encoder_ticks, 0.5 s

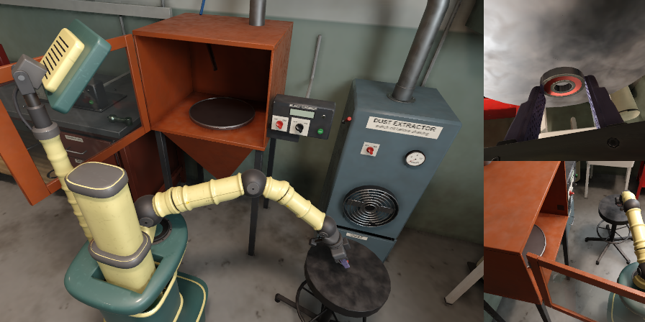R joints 67 67 -20 61 37 26 -25, 242 -734 670, 13 -50 -86, 97 25 0, 45. Torso joints 480. Camera -510 -498 1636, 77 21 -60, 29 -96 3
2813,2809,1823,2745,2473,2338,1769,45,480

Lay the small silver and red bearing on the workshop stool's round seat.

2823,2911,1789,2588,2464,2392,1832,36,480
